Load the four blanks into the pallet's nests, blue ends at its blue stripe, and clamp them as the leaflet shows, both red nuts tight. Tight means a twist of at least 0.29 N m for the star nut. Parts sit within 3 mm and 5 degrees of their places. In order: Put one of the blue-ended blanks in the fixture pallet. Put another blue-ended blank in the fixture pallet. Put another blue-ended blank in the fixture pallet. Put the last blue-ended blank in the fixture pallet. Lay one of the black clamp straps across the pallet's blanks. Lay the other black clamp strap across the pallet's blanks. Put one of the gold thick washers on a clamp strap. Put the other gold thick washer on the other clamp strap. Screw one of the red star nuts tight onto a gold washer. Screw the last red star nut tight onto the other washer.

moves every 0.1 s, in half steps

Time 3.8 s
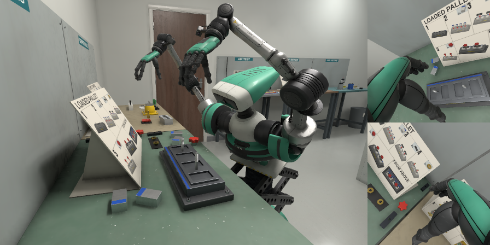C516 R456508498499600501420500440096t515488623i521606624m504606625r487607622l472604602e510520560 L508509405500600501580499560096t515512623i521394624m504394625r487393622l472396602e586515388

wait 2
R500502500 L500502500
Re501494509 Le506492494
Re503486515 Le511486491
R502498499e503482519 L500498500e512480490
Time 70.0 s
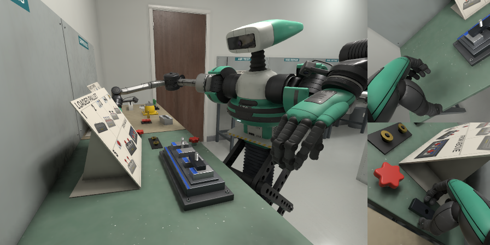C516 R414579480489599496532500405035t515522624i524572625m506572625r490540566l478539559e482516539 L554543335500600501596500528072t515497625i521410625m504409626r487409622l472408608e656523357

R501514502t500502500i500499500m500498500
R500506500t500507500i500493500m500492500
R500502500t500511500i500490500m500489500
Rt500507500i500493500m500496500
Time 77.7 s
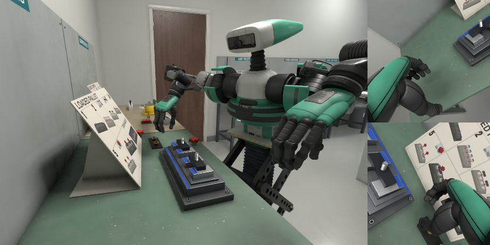C516 R479558440496600503435499424036t514521624i524572625m506572626r490540566l479539559e482505537 L554543335500600501596500528072t515497625i521410625m504409626r487409622l472408608e656523357

R443518599496442493500
R441522600497444495500
R438526600497448495500
R445530591498458497500
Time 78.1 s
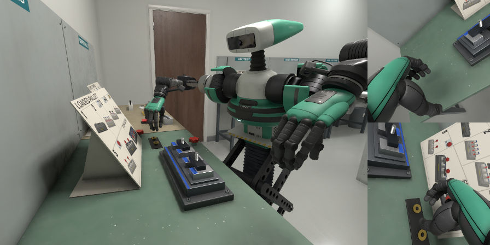C516 R467563460499600500468499405036t514521624i524572625m506572626r490540566l479539559e499520561 L554543335500600501596500528072t515497625i521410625m504409626r487409622l472408608e656523357

R455534577500470500500
R468536554503484501500
R482532531
R492518513e507510503
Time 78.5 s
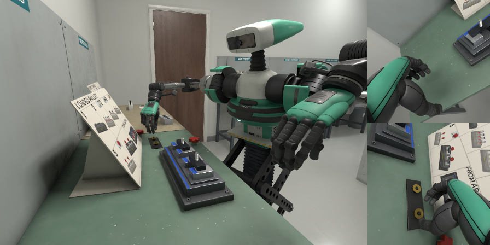C516 R461570470500600500478500403036t514521624i524572625m506572626r490540566l479539559e506523566 L554543335500600501596500528072t515497625i521410625m504409626r487409622l472408608e656523357

R498506504
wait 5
R502498499
hold
hold
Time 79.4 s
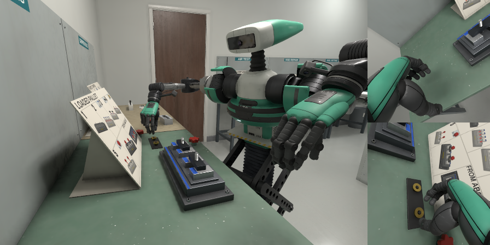C516 R461570470499600501477501403036t514521624i524572625m506572626r490540566l479539559e506525566 L554543335500600501596500528072t515497625i521410625m504409626r487409622l472408608e656523357

R500500500
hold
R500510500498498501500
R498526501
R498536501
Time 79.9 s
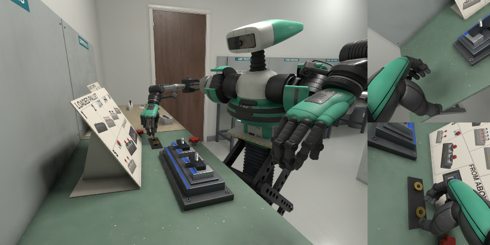C516 R461573470499600500478500402036t514521624i524572625m506572626r490540566l479539559e506525566 L554543335500600501596500528072t515497625i521410625m504409626r487409622l472408608e656523357

R500534500499500498500
R500528500
R500518500
R500510500t501505500i500495500m500494499
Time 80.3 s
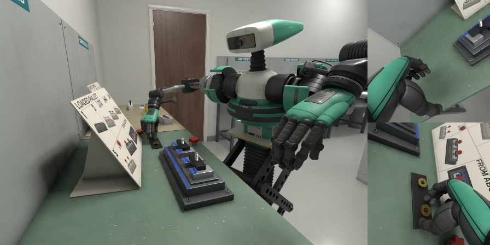C516 R461579470500600500478499402036t514521624i524572625m506572626r490540566l479539559e506524566 L554543335500600501596500528072t515497625i521410625m504409626r487409622l472408608e656523357

R500504500t501511500i500490500
Ri500490500m500495500
Rt500504500i499496500m500496500
Rt500498500i499501500m500496500
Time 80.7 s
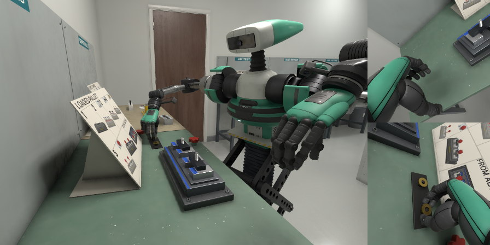C516 R461579470500600499478499402021t515529624i524565626m506565625r490540566l479539559e506524566 L554543335500600501596500528072t515497625i521410625m504409626r487409622l472408608e656523357

Rt500502500i499498500m500499500
Rt501508498i500495499m500498499r500500499l500500499
Rt501511497i500494498r500500497l501500497
R500484500t500506498i500496499m500499499
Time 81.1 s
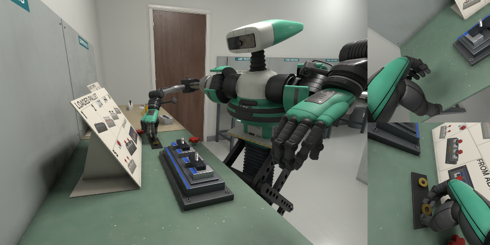C516 R461579470500600500478500402019t515530624i524564625m506564625r490540564l479539557e506524566 L554543335500600501596500528072t515497625i521410625m504409626r487409622l472408608e656523357

R502456499t500506498i499495498m500499499r500500497
R511434481500508500500t501507498m500498499r500500497l500500498
R529426453499522498500t501508498i499494498m500497499l500500498
R543434427498538494500r500500497l500500498
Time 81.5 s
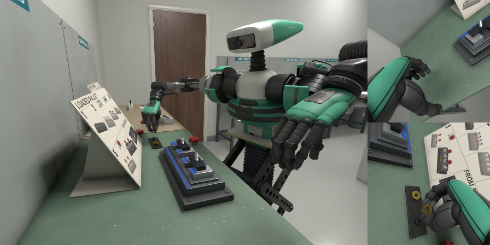C516 R465566464500600499468499405018t515530624i524564625m506564624r490540561l479540555e505523565 L554543335500600500596500528072t515497625i521410625m504409626r487409622l472408608e656523357

R550446412496548491500t502510498i499494499r500500497l500501498
R554460407494556487500t502511497i498493498m500497499l500501498
R554466407490558485500t502512497i498492498m500496499r500501498l500501498e434452435
R555472409486560483500r500501498l500501498e437444422 Le503496501
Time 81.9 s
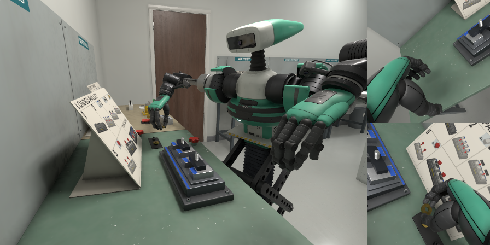C516 R476557445508599492434499425018t515531624i524564625m506564624r490541558l479541552e493515555 L554543335500600500596500528072t515497625i521410625m504409626r487409622l472408608e656523357

R555476409483560485500t502512497i499491498m500495499e441436405
R559480407485560488500r499501499l500501499
R561480403487558492500
R559484404490550495500
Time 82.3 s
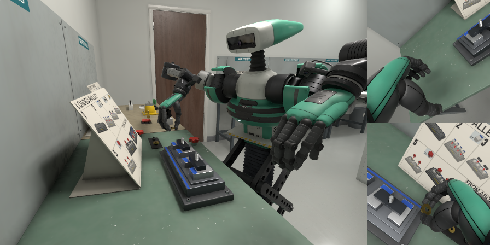C516 R488553425509597478410499457018t515531624i524563626m506563625r490542557l478542551e480502531 L554543335500600500596500528072t515497625i521410625m504409626r487409622l472408608e656523357

R555492412493538497500t502513496m500496498r500502499
R544498428496522498500e493468383
R531504449497510499500e503476420
R518506472e504490455
